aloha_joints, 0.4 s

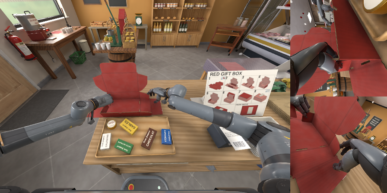R joints 41 54 -59 107 45 -34 34, 606 -62 859, 11 26 -96, 79 56 25, 54, tips 17 26 124, 29 106 123, 6 87 124, -15 79 121. L joints 20 80 -53 110 -31 -10 49, 586 254 873, 73 20 -65, -37 92 -14, 0, tips 16 -38 123, 24 -48 124, 6 -45 63, -14 -43 56. Torso joints 624. Base. Head 0 46. Camera 129 -1 1380, 70 0 -72, 0 -100 0
[0.351, 1.401, -0.925, 1.922, -0.537, -0.177, 0.848, 0.00, 0.016, -0.038, 0.123, 0.024, -0.048, 0.124, 0.006, -0.045, 0.063, -0.014, -0.043, 0.056, 0.718, 0.948, -1.021, 1.874, 0.779, -0.592, 0.590, 0.56, 0.017, 0.026, 0.124, 0.029, 0.106, 0.123, 0.006, 0.087, 0.124, -0.015, 0.079, 0.121, 0.624, 0.000, 0.000, 0.000, -0.001, 0.801]

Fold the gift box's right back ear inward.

[0.321, 1.372, -0.896, 1.898, -0.566, -0.162, 0.845, 0.00, 0.026, -0.070, 0.107, 0.022, -0.024, 0.110, 0.006, -0.045, 0.063, -0.013, -0.042, 0.057, 0.693, 0.947, -1.008, 1.907, 0.733, -0.619, 0.634, 0.56, 0.017, 0.026, 0.124, 0.028, 0.106, 0.124, 0.006, 0.087, 0.124, -0.015, 0.079, 0.121, 0.623, 0.000, 0.000, 0.000, 0.000, 0.801]
